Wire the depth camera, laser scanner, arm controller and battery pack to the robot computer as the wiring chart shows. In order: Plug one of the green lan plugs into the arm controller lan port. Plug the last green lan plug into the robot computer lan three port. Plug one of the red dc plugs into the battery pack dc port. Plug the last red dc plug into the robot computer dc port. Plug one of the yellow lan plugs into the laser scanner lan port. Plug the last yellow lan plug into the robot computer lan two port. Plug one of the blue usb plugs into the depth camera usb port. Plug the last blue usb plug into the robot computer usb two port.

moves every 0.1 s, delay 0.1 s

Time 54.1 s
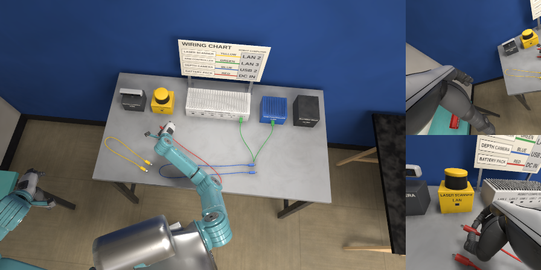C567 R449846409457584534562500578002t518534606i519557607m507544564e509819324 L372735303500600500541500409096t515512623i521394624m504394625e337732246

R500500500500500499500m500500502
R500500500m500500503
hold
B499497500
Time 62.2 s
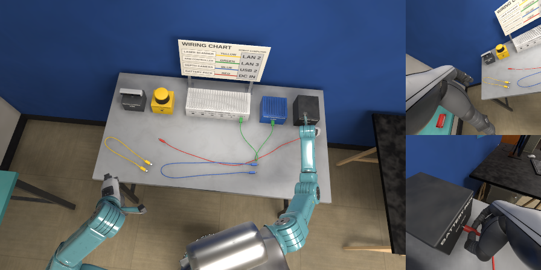C567 R638850412480585549596526494001t517535606i519557607m507545563e613808317 L434735298500600500541500409096t515512623i521394624m504394625e399732242

Ri500487492
Rt503511494
hold
hold
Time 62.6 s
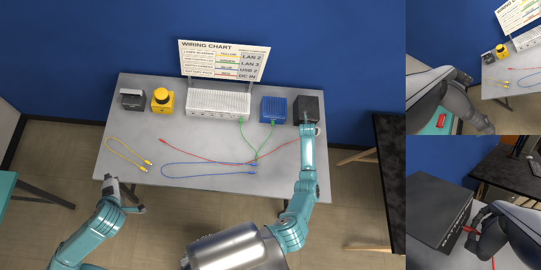C567 R638849412481586548596526492000t517536606i521557608m507545563e613807318 L434735299500600500541500409096t515512623i521394624m504394625e399732242

R498497504497499501500
R497495505494498501500t504516491i501483488
R496495506497502501500t504517490i501482486
R495498506502506500500
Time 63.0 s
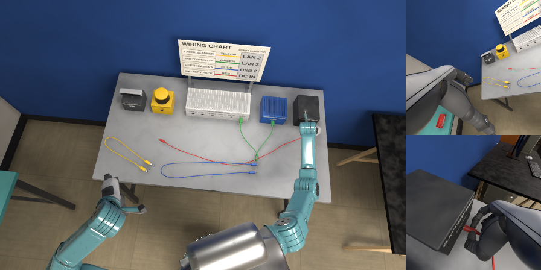C567 R638849412479588543596527492000t517536606i521557608m507545563e612805321 L434735298500600500541500409096t515512623i521394624m504394625e399732242

R496501505507505499500i504482487
R498502506510501499500
R499501507508495499500
R501499508505491499500
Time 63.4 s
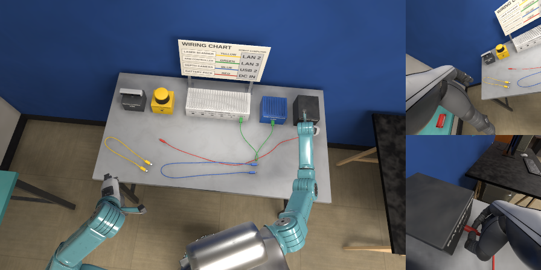C567 R638849413483585550596527488000t517536606i518557608m507545563e611807319 L434735298500600500541500409096t515512623i521394624m504394625e399732242

R501497508500491500500
R500495509495493501500
R498495508492498501500
R497494507493503500500
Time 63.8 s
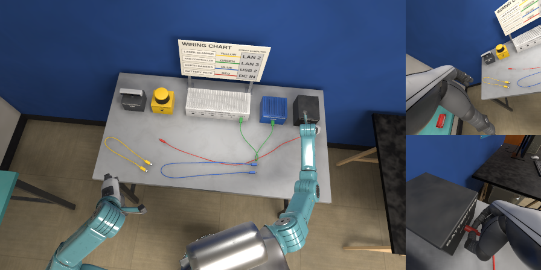C567 R638849414478585548596527497000t517536606i518557608m507545563e613806319 L434735298500600500541500409096t515512623i521394624m504394625e399732242

R497496507499504500500
R497498506506502499500
R498498503506501499500t503517490i504483489e506505491
R498498500503500500500
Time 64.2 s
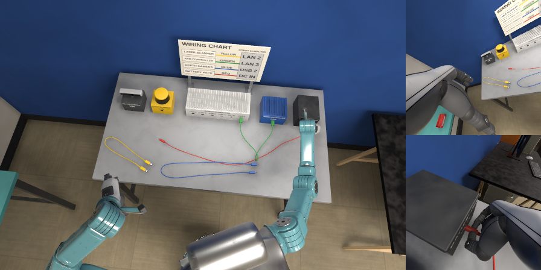C567 R638849414480587546596526492000t517536605i518557608m507545563e611804322 L434735298500600500541500409096t515512623i521394624m504394625e399732242

R498498500
R498499500
hold
hold
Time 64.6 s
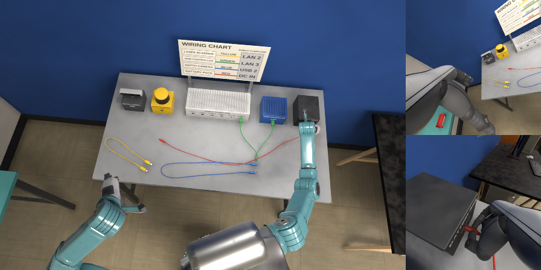C567 R638849414480586548596527492000t517537606i518558608m507545563e613805320 L434735299500600500541500409096t515512623i521394624m504394625e399732242

hold
R498499500
R498499499
hold
R499499499i504482487
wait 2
R499499500t501509495i502490494
R499499501t499500500i500499500
Rt500499500i500501500
R500500500t500498500i500502500
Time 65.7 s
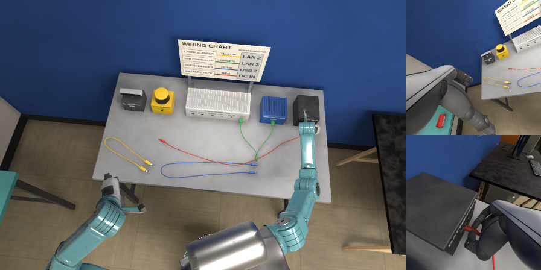C567 R638849414480586548596527492000t518536606i518558609m507545563e613805320 L434735299500600500541500409096t515512623i521394624m504394625e399732242

R501496497t501497501i500502500
R502490494t500496502i499502500
R504484491501498499500t500492501i499508499m500499504
R503479489501494499500i499507499m500499506
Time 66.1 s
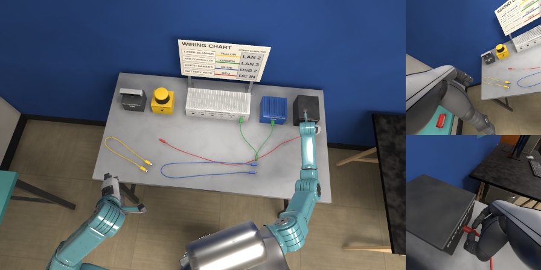C567 R638847413480585548596526493005t518533607i518561609m507545563e614805319 L433735299500600500541500409096t515512623i521394624m504394625e399732242

R494474488502484496500i500504499m500500506
R482472487503474494500t500499499m500500506
R464475485503471494500m500499505
R449479484503473495500m500499504
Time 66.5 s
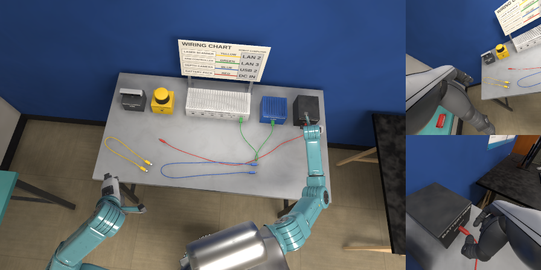C567 R635837408475585546597521514014t518527607i517567608m507544570e622806310 L433735299500600500541500409096t515512623i521394624m504394625e399732242

R441486485503478496500e505507483
R438491485503481497500e501507489
R437495485503483498500e496508493
R437497485503485499500e492510497
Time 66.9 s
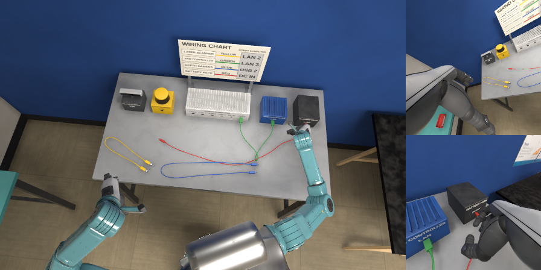C567 R612830401467585540588513546013t518527606i518567608m507543574e625809303 L433735299500600500541500409096t515512623i521394624m504394625e399732242

R437499486502486499500e489510501
R437501486502486499500e487510504
R437501486503487499500e485510506
R437502486503487499500
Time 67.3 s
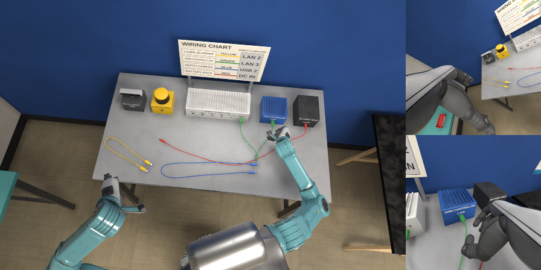C567 R586829395461585536577508564013t518527606i518567608m507543574e621813302 L433735299500600500541500409096t515512623i521394624m504394625e399732242

R437502486503486499500
R439503486503485499500
R445503487503486499500
R454503489503487499500e485505506
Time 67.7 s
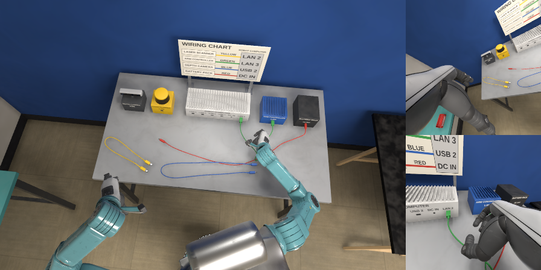C567 R559830388457584532563503578013t518527606i518567608m507543574e612818306 L433735299500600500541500409096t515512623i521394624m504394625e399732242

R466501492502490500500
R478500495502493500500
R489500497
hold
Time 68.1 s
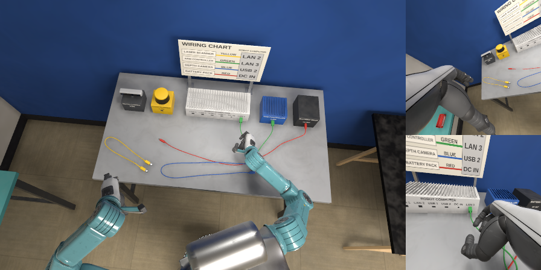C567 R544831385453584528551500586013t518527606i518567608m507543574e607820308 L433735299500600500541500409096t515512623i521394624m504394625e399732242

R500500500
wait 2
R500500500
B500501500
B503505500
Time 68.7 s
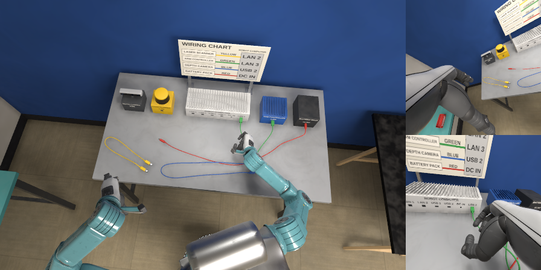C567 R543831384453584528550499586013t518527606i518567608m507543574e607820308 L433735299500600500541500409096t515512623i521394624m504394625e399732242

B507513500
B513523500
B518532500
B522540501
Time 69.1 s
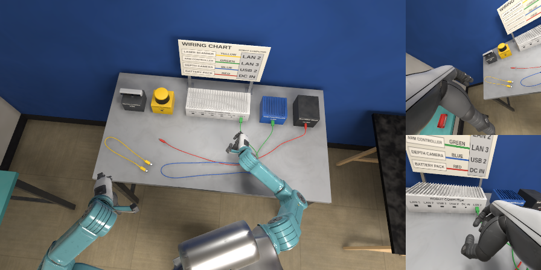C567 R535831385453584528550499586013t518527606i518567608m507543574e601820308 L426735299500600500541500409096t515512623i521394624m504394625e393732242

B525547501
B528552500
B530556500
B531558500
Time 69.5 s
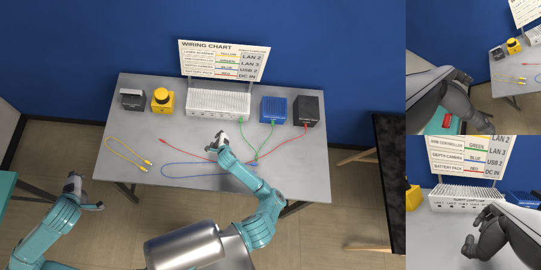C567 R511831387453584528550499587013t518527606i518567608m507543574e578820310 L402735301500600500541500409096t515512623i521394624m504394625e370732244

B531558501
B531557501
B529554500
B527550500
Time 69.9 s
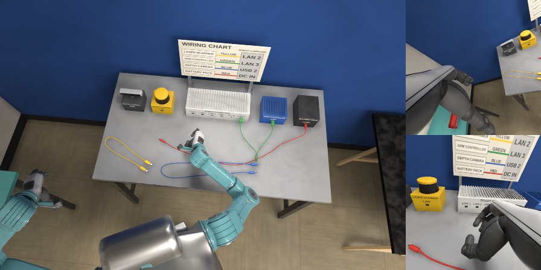C567 R482831389453584528550499587013t518527606i518567608m507543574e549820312 L372735303500600500542500409096t515512623i521394624m504394625e341732245

B524544500
B520537500
B515529500
B511520501
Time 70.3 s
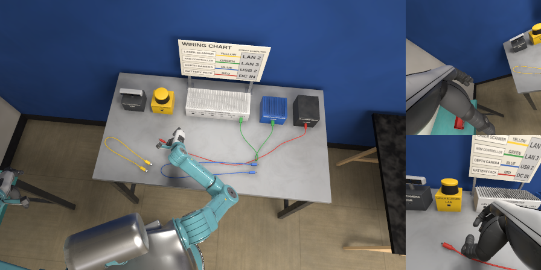C567 R461831390453584528550499587013t518527606i518567608m507543574e526820313 L351735304500600500542500409096t515512623i521394624m504394625e319732247

B506510501
hold
hold
hold
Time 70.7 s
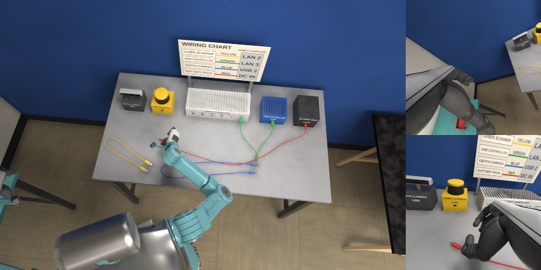C567 R456831391453584528550499587013t518527606i518567608m507543574e520820314 L347735304500600500542500409096t515512623i521394624m504394625e312732247

hold
hold
hold
hold
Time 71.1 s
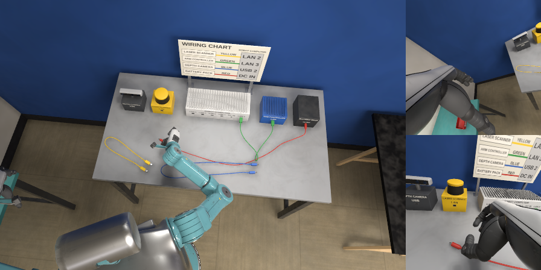C567 R456831390453584528550499587013t518527606i518567608m507543574e520820314 L347735304500600500542500409096t515512623i521394624m504394625e313732247

R500506500
R500513501
R501522501
R501526502
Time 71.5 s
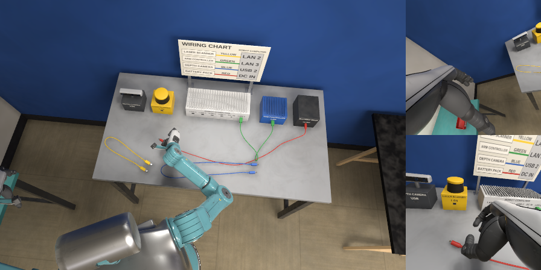C567 R456834391453584528550499587013t518527606i518567608m507543574e520821313 L347735304500600500542500409096t515512623i521394624m504394625e313732247

R501528501499500500500
R500526501
R500521500
R500514500
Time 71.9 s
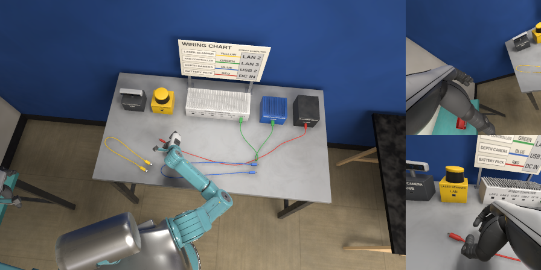C567 R457845391453584527550500587013t518527606i518567608m507543574e520823309 L347735304500600500542500409096t515512623i521394624m504394625e312732247

R501507500
R500502500
hold
hold
hold
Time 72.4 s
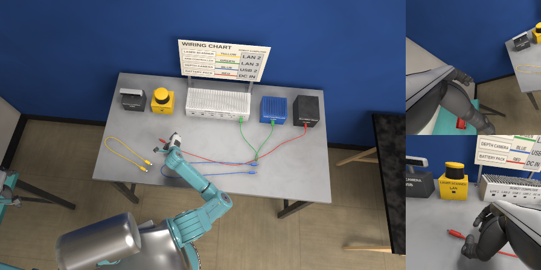C567 R457848391453584527550500587013t518527606i518567608m507543574e520824307 L347735304500600500542500409096t515512623i521394624m504394625e313732247

hold
R501500500
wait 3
R494504504
R487509507
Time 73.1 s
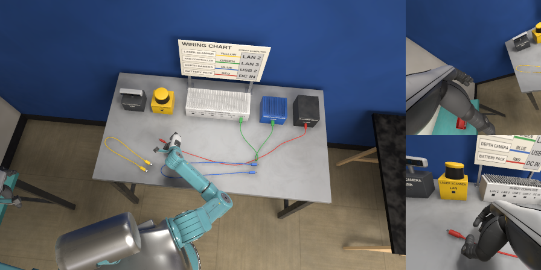C567 R457848391453584527550500587013t518527606i518567608m507543574e520824307 L347735304500600500542500409096t515512623i521394624m504394625e313732247

R483513509e484504507
R484515509e485503506
R487515508e487503504
R491514505
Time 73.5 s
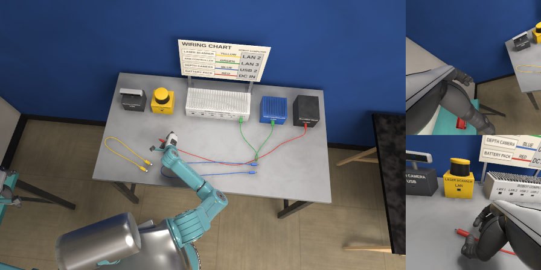C567 R451853395453584527550500587013t518527606i518567608m507543574e514825310 L347735304500600500542500409096t515512623i521394624m504394625e313732247

R494510503
R497507502
R499504501
hold
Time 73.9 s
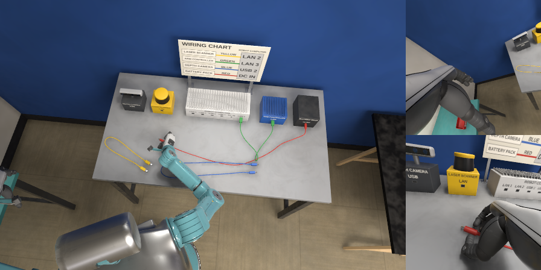C567 R448857396453584527550500587013t518527606i518567608m507543574e511826310 L347735304500600500542500409096t515512623i521394624m504394625e313732247

Rt499500500m499500501
hold
Ri499500500
Rt500501500i500499500
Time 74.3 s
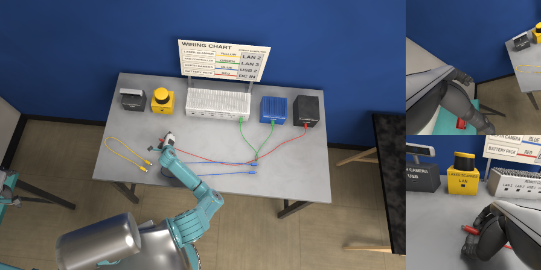C567 R448858396453584527550500587013t518527606i518566608m506543574e510826310 L347735304500600500542500409096t515512623i521394624m504394625e312732247

Rt500505500i500495500
hold
Ri500495500
Ri501495500
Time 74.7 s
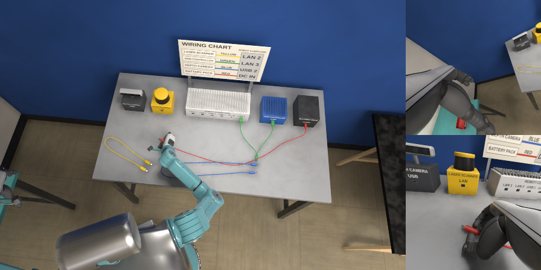C567 R448858396453584527550500587007t518531606i518563608m506543574e510826310 L347735304500600500542500409096t515512623i521394624m504394625e312732247

Rt500501500i501495500
Rt500502500i501495500
Rt500503500i500495500
Rt500499500i499500500
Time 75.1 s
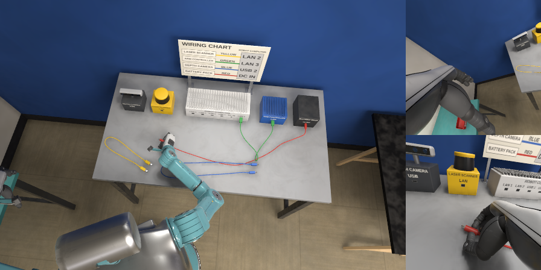C567 R448858396453584527550500587003t518533606i519558608m506543574e510826310 L347735304500600500542500409096t515512623i521394624m504394625e312732247

Rt500501499i500498499m500500499
Rt500503498i501497498m501500497
Rt500504498i501496498
R500501500t500505498i501495498m500500497
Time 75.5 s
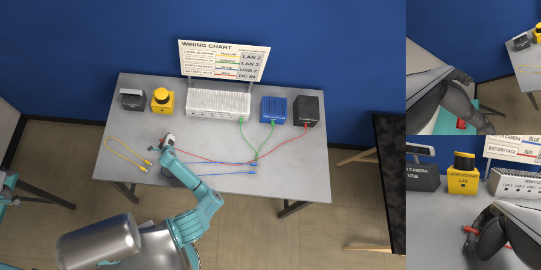C567 R448858396453584527550500587002t518534606i519557607m506543572e510826310 L347735304500600500542500409096t515512623i521394624m504394625e312732247

Rt500503499i500496499m500500497
Rt500501500i500498500m500500497
R500498500t500502499i500498499m500500497
R500495500i500497499m500500497
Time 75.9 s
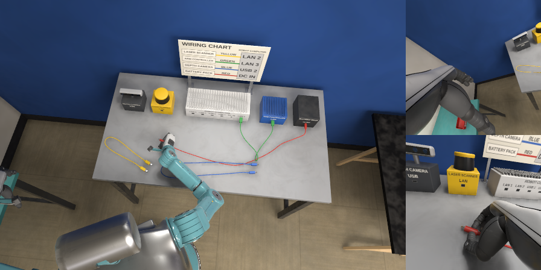C567 R448858396453584527550500587001t518534606i519557608m507543569e510826310 L347735304500600500542500409096t515512623i521394624m504394625e312732247

R500487501
R500480501t500501499i501498499m500501499
R500478500
R500480500m500500501
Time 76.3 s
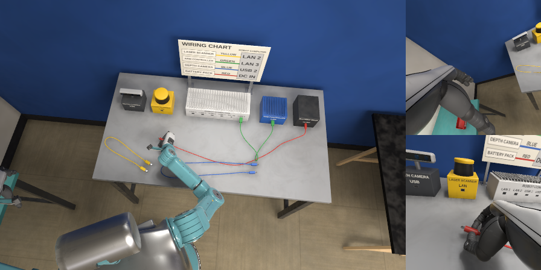C567 R448852396453584527550500587001t518534606i519557608m506544566e511826311 L347735304500600500542500409096t515512623i521394624m504394625e313732247

R500484500
R500490500
R500495500
hold
